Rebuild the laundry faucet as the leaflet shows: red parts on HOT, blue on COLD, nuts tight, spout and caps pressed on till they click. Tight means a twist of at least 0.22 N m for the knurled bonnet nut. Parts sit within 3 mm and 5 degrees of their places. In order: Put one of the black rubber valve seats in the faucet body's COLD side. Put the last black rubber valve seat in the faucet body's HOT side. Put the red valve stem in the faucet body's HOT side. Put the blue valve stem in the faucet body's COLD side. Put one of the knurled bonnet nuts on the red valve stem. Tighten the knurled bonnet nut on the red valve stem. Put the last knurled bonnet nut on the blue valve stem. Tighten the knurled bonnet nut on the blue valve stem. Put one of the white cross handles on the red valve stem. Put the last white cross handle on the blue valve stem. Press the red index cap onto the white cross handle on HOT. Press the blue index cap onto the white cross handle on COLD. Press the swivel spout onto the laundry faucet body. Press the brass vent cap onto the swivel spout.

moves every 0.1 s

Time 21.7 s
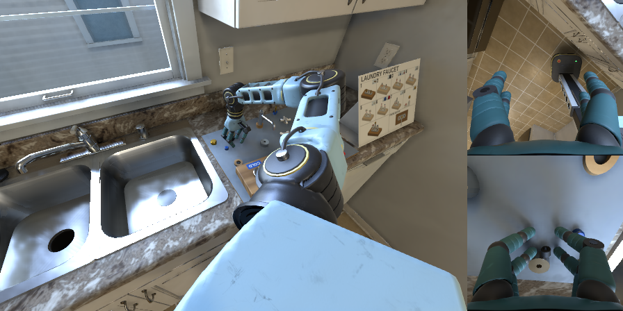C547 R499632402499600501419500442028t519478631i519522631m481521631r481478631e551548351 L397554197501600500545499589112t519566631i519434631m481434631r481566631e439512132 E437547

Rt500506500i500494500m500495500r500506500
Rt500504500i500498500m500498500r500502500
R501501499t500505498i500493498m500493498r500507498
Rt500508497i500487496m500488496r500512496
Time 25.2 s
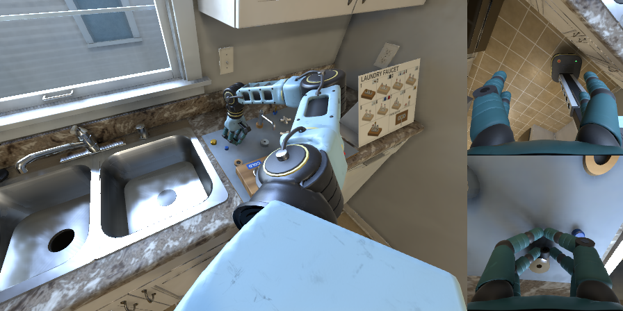C547 R499632402499600501419500442000t519490629i519506627m481514629r481486630e551548350 L397554197501600500545499589112t519566631i519434631m481434631r481566631e439512132 E437547

R504471501500487500500
R508472502500473500500
R511478503500457500500
R512484503500445500500
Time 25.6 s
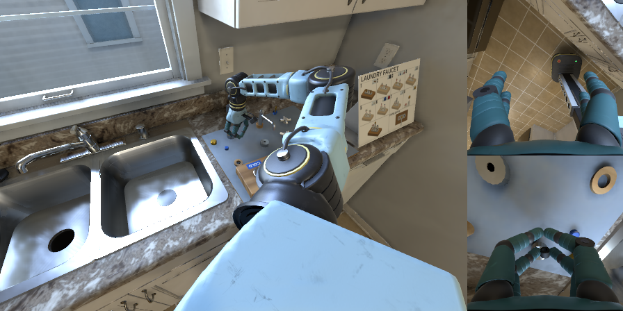C547 R501623403499600501434500425000t519490629i519506627m481514629r481485630e554546349 L397554197501600500545499589112t519566631i519434631m481434631r481566631e439512133 E437547

R512488503500439500500
R514490503500436500500
R514490503500435500500
R515491503500434500500
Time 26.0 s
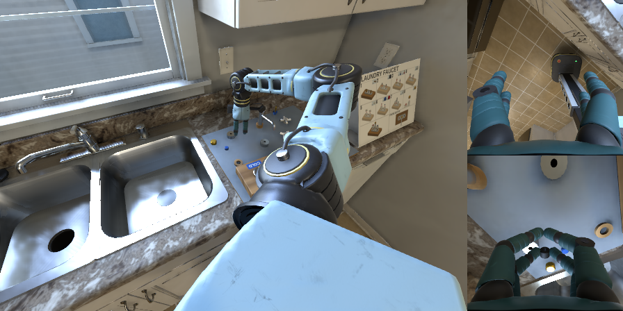C547 R505620403499600500504500400000t519490629i519506627m481514629r481485630e555544348 L397554197501600500545499589112t519566631i519434631m481434631r481566631e439512132 E437547

R515491504500435499500
R515492503501437499500
R512493502501446500500e505501498
R510494501501458499500e505500497
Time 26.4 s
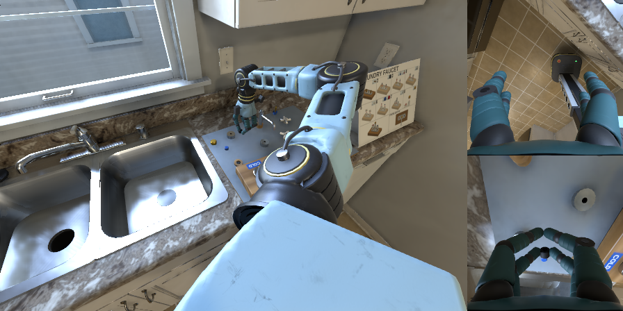C547 R510618404499600499559500419000t519490629i519506627m481514629r481485630e557543347 L397554197501600500545499589112t519566631i519434631m481434631r481566631e439512132 E437547

R506497500504473496500
R503501498509486492500
R499505496517494484500
R497508493526498477500
